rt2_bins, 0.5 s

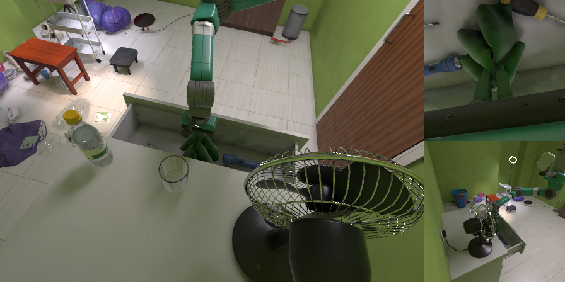R 430 -281 147, -1 0 -100, 0 -100 0, 8. Base. Camera 850 -187 774, -56 -6 -83, -23 97 9

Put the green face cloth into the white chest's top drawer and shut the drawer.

0 128 154 78 128 128 128 242 128 128 128
